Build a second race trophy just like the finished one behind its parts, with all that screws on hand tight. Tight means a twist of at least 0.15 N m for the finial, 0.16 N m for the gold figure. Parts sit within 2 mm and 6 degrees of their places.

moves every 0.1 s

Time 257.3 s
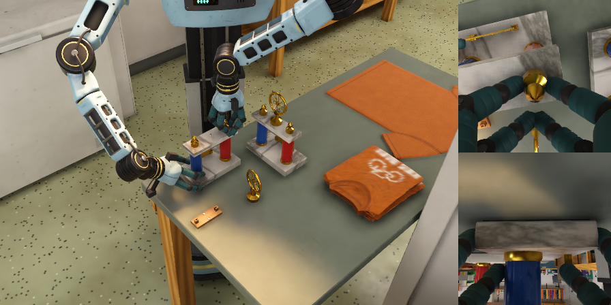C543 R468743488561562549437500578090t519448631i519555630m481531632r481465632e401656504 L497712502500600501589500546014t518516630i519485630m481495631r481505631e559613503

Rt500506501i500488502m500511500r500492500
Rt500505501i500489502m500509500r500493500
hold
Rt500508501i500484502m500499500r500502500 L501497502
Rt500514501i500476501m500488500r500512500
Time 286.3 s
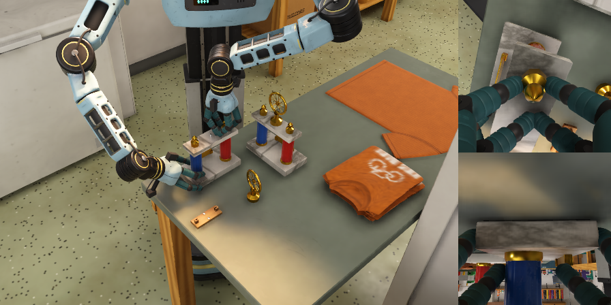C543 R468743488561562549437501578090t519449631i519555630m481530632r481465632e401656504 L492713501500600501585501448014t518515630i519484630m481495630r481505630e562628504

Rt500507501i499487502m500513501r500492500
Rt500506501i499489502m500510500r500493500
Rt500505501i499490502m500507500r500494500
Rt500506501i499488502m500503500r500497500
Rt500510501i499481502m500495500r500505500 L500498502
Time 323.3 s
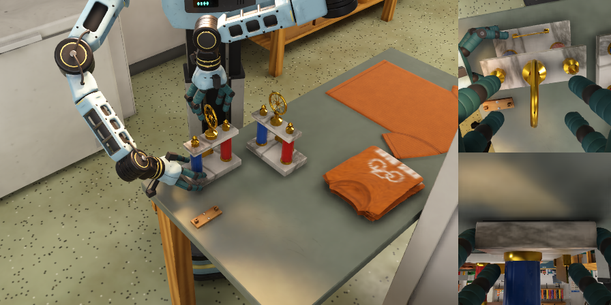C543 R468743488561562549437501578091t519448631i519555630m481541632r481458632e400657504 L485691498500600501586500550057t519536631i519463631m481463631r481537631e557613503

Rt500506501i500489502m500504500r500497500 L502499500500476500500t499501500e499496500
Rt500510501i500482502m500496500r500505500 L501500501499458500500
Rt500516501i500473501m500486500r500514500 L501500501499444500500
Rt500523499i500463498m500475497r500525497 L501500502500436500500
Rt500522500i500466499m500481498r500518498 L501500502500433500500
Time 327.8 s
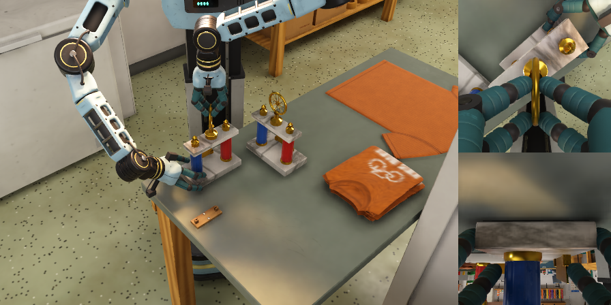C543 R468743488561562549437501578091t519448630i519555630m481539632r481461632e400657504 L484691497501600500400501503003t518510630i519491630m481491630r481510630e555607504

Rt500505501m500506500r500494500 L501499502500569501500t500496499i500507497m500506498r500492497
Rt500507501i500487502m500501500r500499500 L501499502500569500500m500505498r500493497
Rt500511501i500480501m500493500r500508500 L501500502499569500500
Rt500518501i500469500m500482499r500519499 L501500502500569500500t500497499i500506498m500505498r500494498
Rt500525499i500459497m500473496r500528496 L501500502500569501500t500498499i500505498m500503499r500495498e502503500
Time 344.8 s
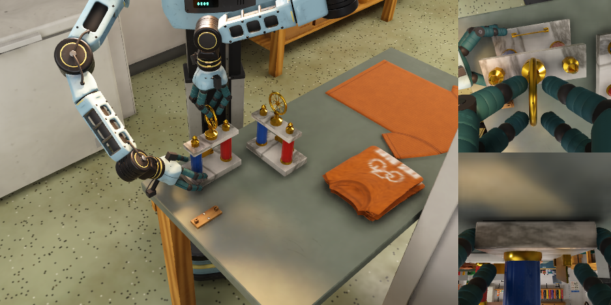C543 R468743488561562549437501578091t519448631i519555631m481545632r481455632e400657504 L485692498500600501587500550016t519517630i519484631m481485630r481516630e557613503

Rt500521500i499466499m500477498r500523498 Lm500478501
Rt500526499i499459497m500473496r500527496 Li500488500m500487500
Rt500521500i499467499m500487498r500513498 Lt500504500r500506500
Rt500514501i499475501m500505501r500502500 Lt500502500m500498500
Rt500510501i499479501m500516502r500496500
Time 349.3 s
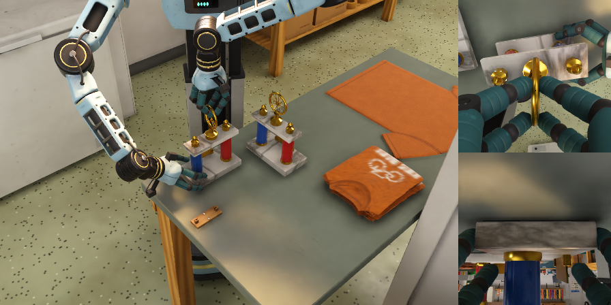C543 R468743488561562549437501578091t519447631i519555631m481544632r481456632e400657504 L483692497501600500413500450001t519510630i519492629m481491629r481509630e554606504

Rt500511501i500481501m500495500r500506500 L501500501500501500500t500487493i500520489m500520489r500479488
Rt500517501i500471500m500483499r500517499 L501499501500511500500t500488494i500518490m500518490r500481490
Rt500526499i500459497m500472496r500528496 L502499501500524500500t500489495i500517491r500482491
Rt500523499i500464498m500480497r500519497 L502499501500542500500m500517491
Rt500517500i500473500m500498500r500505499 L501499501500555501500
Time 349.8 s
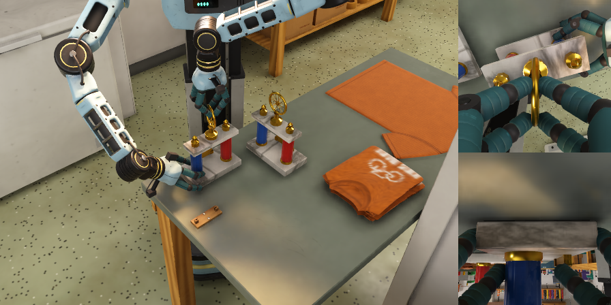C543 R468743488561562549437500578089t519450630i519555630m481523630r481467632e400657504 L483692497501600500405500469001t519509629i519492629m481492629r481509630e555607504

Rt500511501i500478501m500512502r500497500 L501499501500564501500i500516491
Rt500509501i500482502m500517502r500494500 L501500501500568501500e502504499
Rt500507501i499485502m500515501r500492500 L501500501500569500500t500490495i500516492m500516492r500483491
Rt500506501i499487502m500512500r500492500 L501500501499569500500
Rt500505501i499489501m500509500r500493500 L501500502499569500500
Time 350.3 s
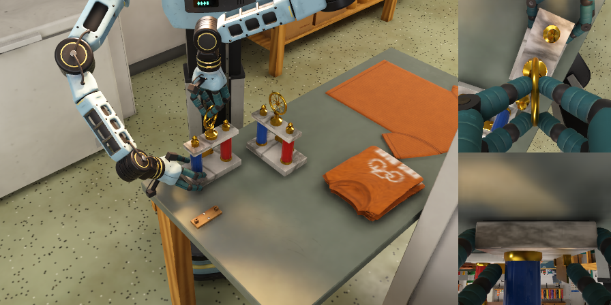C543 R468743488561562549437501578091t519448630i519555630m481540632r481459632e400657504 L484692498500600500418500557001t519509629i519492629m481492629r481509630e555609504

Rt500505501i499491501m500507500r500494500 L501500502500569500500
Rt500506501i499489501m500503500r500498500 L501499501500569500500
Rt500510501i500482502m500495500r500506500 L501499501500569500500t500489495i500517491m500517491r500482490
Rt500516501i500473501m500484500r500516500 L501499501500569500500
Rt500523499i500462498m500475497r500525497 L501499502500569500500
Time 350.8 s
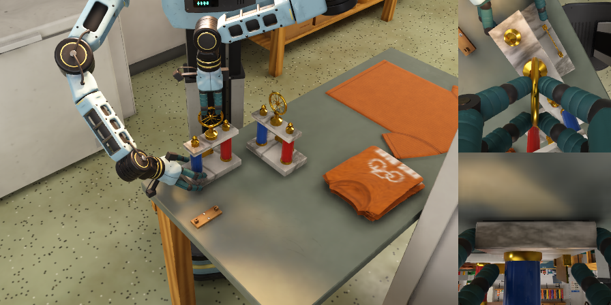C543 R468743488561562549437501578090t519448631i519555630m481540632r481461632e400657504 L485692498500600500499500600001t519509629i519491629m481492629r481509629e556611503

Rt500520500i500468499m500484498r500516498 L501499502500569500500
Rt500515501i500475501m500499500r500503500 L501499502500568500500
Rt500510501i500480501m500511501r500496500 L501499502500561500500
Rt500508501i500483502m500515501r500493500 L501499503500551500500
Rt500507501i500486502m500514501r500492500 L501499503500534500500
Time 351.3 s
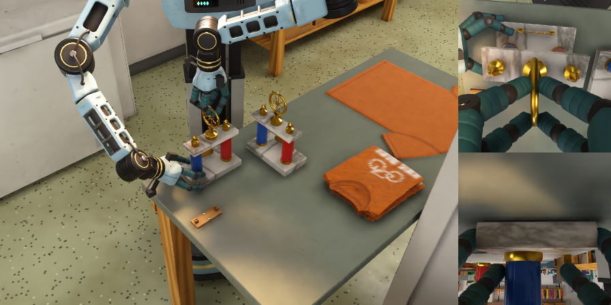C543 R468743488561562549437501578091t519448631i519555630m481534632r481464632e400657504 L485692498500600500577500564001t519509629i519491629m481492629r481509629e557613503

Rt500506501i499488502m500511500r500492500 L501499503500519500500
Rt500505501i499490502m500508500r500493500
hold
Rt500508501i500484502m500498500r500502500
Rt500513501i500476501m500489500r500512500
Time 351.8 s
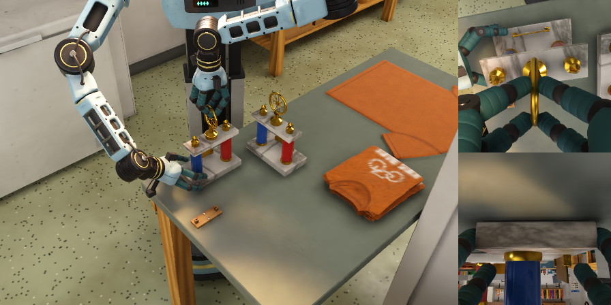C543 R468743488561562549437501578091t519448631i519555631m481545632r481455632e400657504 L485692497500600500587500550001t519509629i519491629m481492629r481509629e557613503

Rt500522500i500464499m500476498r500524498 Lt500494498i500510496m500510496r500490496
Rt500524500i500460498m500475497r500525497 Lt500499500i500501500m500501500r500499500
Rt500519500i500469500m500490499r500510499 Lt500502500i500498500m500498500r500502500
Rt500513501i500476501m500506501r500501500 Lt500504500i500496500m500496500r500504500
Rt500510501i500480501m500515502r500495500 Lt500510500i500491500m500491500r500510500
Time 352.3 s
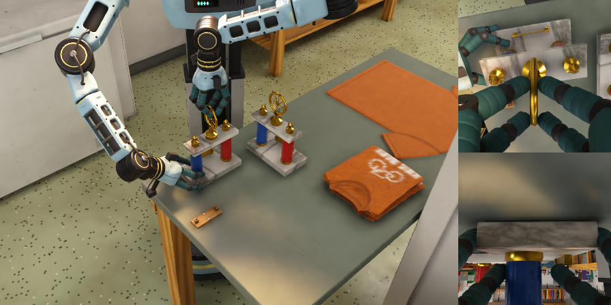C543 R468743488561562549437500578090t519449631i519555631m481525631r481466632e400657504 L485692498500600500587500550006t519511629i519488630m481489630r481511630e557613503

Rt500508501i500484501m500516501r500493500 Lt500523501i500475500m500475500r500522501
Rt500507501i500486502m500514501r500492500 Lt500522501i500477501m500476501r500523501
Rt500506501i499489502m500510500r500493500 Lt500516501m500483501
Rt500505500i499490501m500508499r500494499
Rt500507501i500486502m500501500r500499500 Lr500504500
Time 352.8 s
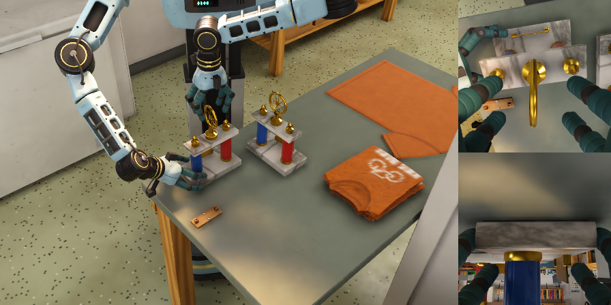C543 R468743488561562549437501578091t519448631i519555631m481544632r481457632e400657504 L485692498500600500587500550055t519536631i519464631m481464631r481535631e557613503

Rt500513501i500478501m500492500r500509500 L501499501
Rt500519501i500468500m500481499r500519499 Lt500501500m500499500e499497500
Rt500520500i500467499m500481498r500519498 L501499501500496500500
Rt500516500i500474500m500493499r500507499 L501500501500489500500
Rt500512500i500479501m500505500r500498500 L501500501500476500500
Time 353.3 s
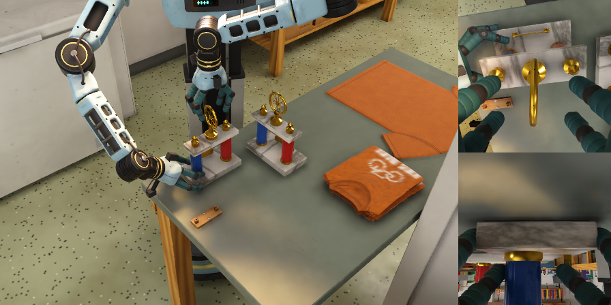C543 R468743488561562549437500578090t519449631i519555630m481527631r481466632e400657504 L485692498500600501585500553057t519537631i519464631m481463631r481536631e557612503

Rt500509501i500483501m500512501r500494500 L501500501500459500500
Rt500507501i500485502m500513501r500492500 L501500502500444500500
Rt500506501i499488501m500511500r500492500 L501500502500436500500
Rt500505501i499490501m500509500r500493500 L501500501500432500500e499496501
Ri499491501m500507500r500495500 L501500501500431500500
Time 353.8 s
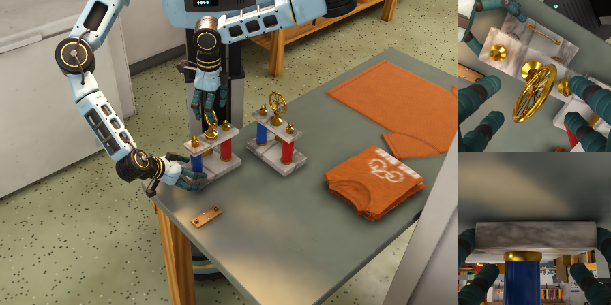C543 R468743488561562549437501578091t519448630i519555630m481543632r481457632e400657504 L485692498500600500529500596057t519537631i519463631m481463631r481537631e557612503

Rt500506501i500489502m500503500r500498500 L501500501500431500500
Rt500510501i500482502m500494500r500506500 L501499501500431500500
Rt500516501i500473501m500484500r500515500 L501499501499431500500
Rt500523499i500463498m500474497r500525497 L501499501499431500500
Rt500520500i500468499m500484498r500516498 L501500502499431500500
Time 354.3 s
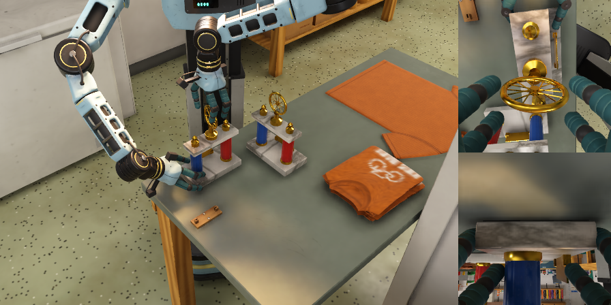C543 R468743488561562549437501578090t519449631i519555630m481532632r481466632e400657504 L484692498500600500438500578057t519537631i519463631m481463631r481537631e556610504

Rt500514501i500475501m500499500r500502500 L501500501500431500500e497494500
Rt500510501i500480501m500512501r500496500 L500500501500431500500
Rt500508501i500483502m500515502r500493501 L500499501500431500500
Rt500507501i500486502m500513501r500492500 L501500502500433500500
Rt500506501i500488502m500510500r500493500 L501499502500437500500
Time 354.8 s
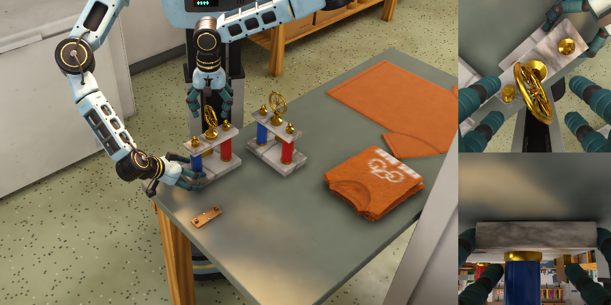C543 R468743488561562549437501578091t519448631i519555630m481538632r481461632e400657504 L483692497500600500400500494057t519537631i519463631m481463631r481537631e555608504

Rt500505501i499490502m500508500r500494500 L501500502500448500500
Rt500506501i500489502m500504500r500497500 L501499501500467500500
Rt500509501i500483502m500497500r500503500 L501500501
Rt500515501i500474501m500487500r500513500
Rt500523500i500463498m500475497r500525497 Lt500489500i500510500m500511500r500490500
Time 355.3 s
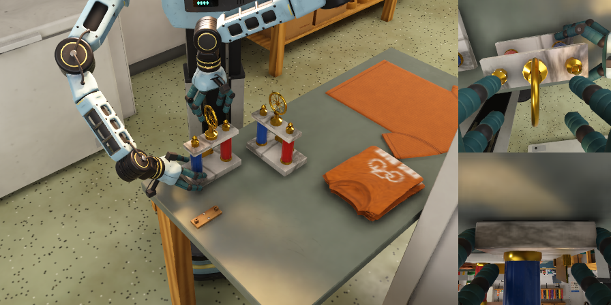C543 R468743488561562549437501578090t519448631i519555631m481541632r481460632e400657504 L483692497500600500413500450057t519537631i519463631m481463631r481537631e555607504

Rt500524500i500462498m500477497r500523497 Lt500496500i500507500m500507500r500493500
Rt500518500i500470500m500493499r500508499 Lt500497500i500503500m500503500r500497500
Rt500513501i500477501m500509501r500499500 Lt500495500i500505500m500505500r500495500
Rt500509501i500481502m500516502r500495500 Lt500493499i500509499m500510499r500491499
Rt500508501i500484502m500516501r500493500 Lt500497500i500503500m500503500r500497500
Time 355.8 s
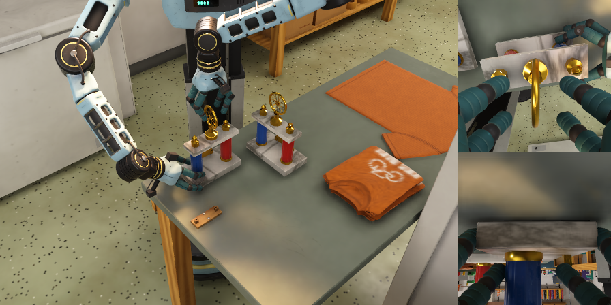C543 R468743488561562549437501578090t519449631i519555630m481531632r481465632e400657504 L484692497500600500413500450038t519527631i519473631m481473631r481527631e555607504

Rt500506501i500487502m500513501r500492500 Lt500495499i500508498m500508498r500492498
Rt500506501i500489502m500510500r500493500 Lt500500501i500499500m500499500r500501500
Rt500505500i500490501m500507499r500494499 Lt500490500i500509500m500510500r500491500
Rt500508501i500485502m500500499r500501500 Lt500489500i500510501m500510501r500490501
Rt500514501i500476501m500489500r500510500 Lt500488500i500510501m500511501r500489501
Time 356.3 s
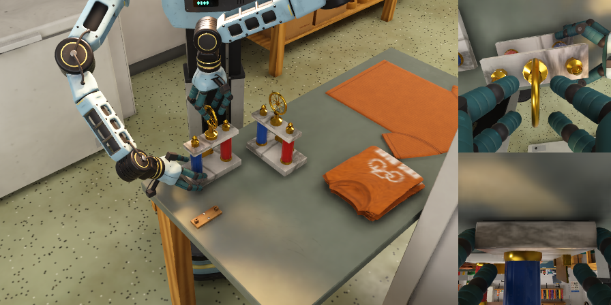C543 R468743488561562549437501578091t519448631i519555631m481544632r481456632e400657504 L484692497500600500413500450021t519518631i519481631m481482631r481519631e555607504

Rt500520500i500466499m500479498r500521498 Lt500498499i500502499m500503499r500497499
Ri500469500m500483499r500517499 Lt500492497i500511496m500512495r500488496
Rt500515501i500476501m500497500r500503500 Lt500497499i500504498m500505498r500496498
Rt500511501i500480501m500508501r500496500 Lt500491497i500514495m500514495r500486495
Rt500508501i500484501m500513501r500493500 Lt500487494i500519490m500521489r500479489
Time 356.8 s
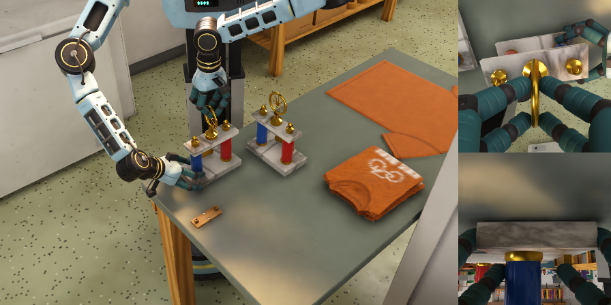C543 R468743488561562549437500578090t519449631i519555631m481531632r481465632e400657504 L484692497500600500413500450003t519510629i519490629m481491629r481510629e555607504

Rt500507501i500487501m500513500r500492500 L501499502499505500500t500485492i500522488m500524486r500475486
Rt500506501i500489501m500510500r500493500 L501499502499517500500
Rt500505501i500490502m500508500r500494500 L501499502500533500500m500523487
Rm500504500 L501499502500549500500t500486494
Rt500508501i500484502m500498500r500503500 L501499502500560500500
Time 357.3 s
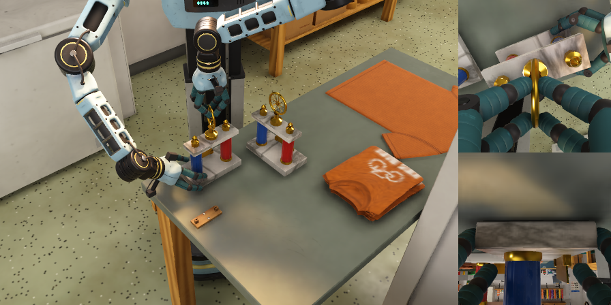C543 R468743488561562549437501578092t519448631i519555631m481545632r481456632e400657504 L484692497500600500403500477001t519509629i519492628m481492629r481510629e555608504

Rt500514501i500475501m500488500r500512500 L501499502500566500500
Rt500522500i500464499m500476498r500524498 L501499502500569500500t500487493i500520489m500522487r500477487e501503500
Rt500524500i500461498m500476497r500523497 L501499502500570500500t500488494i500519490m500520488r500479488
Rt500518500i500470500m500492499r500509499 L501498502500570501500t500489494i500518491m500519489r500480489
Rt500513501i500477501m500508501r500499500 L501498503500569501500t500489495i500517491
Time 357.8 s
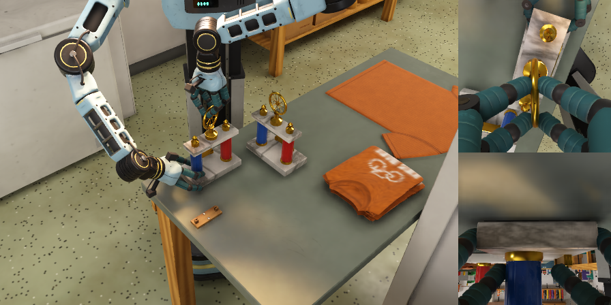C543 R468743488561562549437500578089t519449631i519555631m481523630r481467632e400657504 L484692498500600500424500565001t519509629i519491629m481492629r481510629e556610503

Rt500509501i500481501m500516502r500495500 L501498503500569500500t500490495m500519490r500480490
Rt500507501i500484502m500516501r500493500 L501498503500569500500
Rt500506501i500487502m500513500r500493500 L501499502500569500500
Rt500505501i500489502m500509500r500493500 L501499502500569500500e502502500
Ri500490501m500507499r500494499 L501499502500569500500
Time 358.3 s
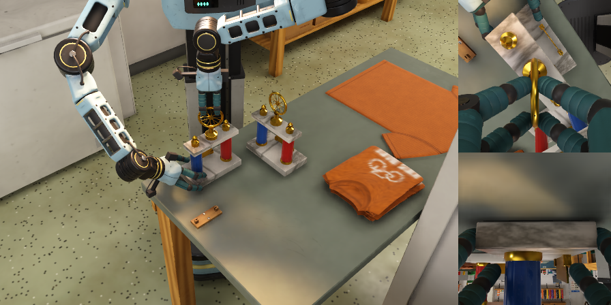C543 R468743488561562549437501578091t519448631i519555631m481542632r481459632e400657504 L484692498500600500509500600001t519509629i519491629m481492629r481509630e556612503

Rt500507501i500485502m500501500r500499500 L501499502500569500500t500491496i500516492m500518490r500482490
Rt500513501i500477501m500491500r500509500 L501498502500565500500
Rt500520500i500467500m500479499r500521499 L501498502500557501500r500482491
Rt500524499i500461498m500475497r500525497 L501498502500543500500
Rt500520500i500468500m500487499r500512499 L501498501500526500500
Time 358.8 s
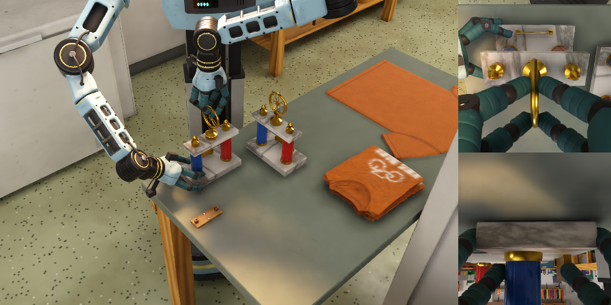C543 R468743488561562549437501578089t519449631i519555631m481528631r481467632e400657504 L485692498499600500581500559001t519509629i519491629m481492629r481509630e557613503

Rt500514501i500475501m500504501r500501500
Rt500510501i500480501m500514502r500495500 L501498502500504500500i500515493m500517491r500483491
Rt500508501i500483501m500516501r500493500
Rt500507500i500486501m500514500r500492499
Rt500505500i500489501m500511499r500492499 Lt500494497i500512494m500514493r500486493
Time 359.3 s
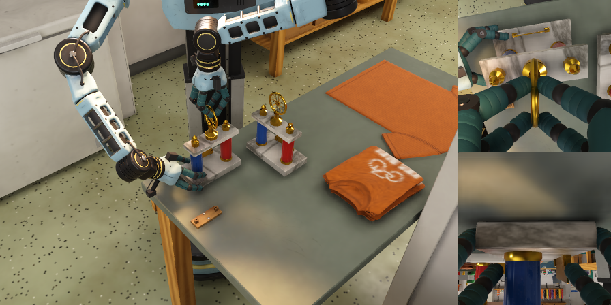C543 R468743488561562549437501578091t519448631i519555630m481538632r481461632e399657504 L485692498500600501587500550001t519509629i519491629m481492629r481510630e557613503

Ri500491501m500509499r500493499 Lt500498499i500505498m500505498r500495498
Rt500505501r500495500 Lt500501500i500499500m500499500r500501500
Rt500506501i500489501m500502500r500499500 Lt500503500i500497500m500497500r500503500
Rt500510502i500483502m500494501r500506501 Lt500505500i500495500m500496500r500505500
Rt500514501i500476501m500487500r500513500 Lt500517501i500483500m500482500r500517500
